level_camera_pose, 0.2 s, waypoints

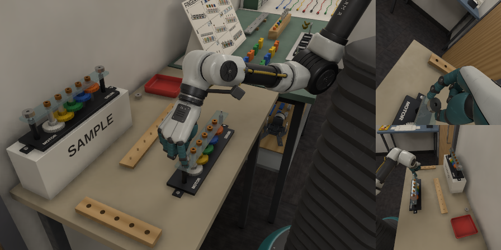R -10 517 567, 0 100 1, -53 1 -85, 2, tips 1 34 125, 30 57 125, 6 45 69, -10 41 62, -22 41 56. Base. Camera 608, 0 59 81, 100 0 0
R497629392500600501447501415002t500500500i500500500m500500500r500500500l500500500 B500500500

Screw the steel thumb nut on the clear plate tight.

R497629392499600501447500415000t508505500i494493498
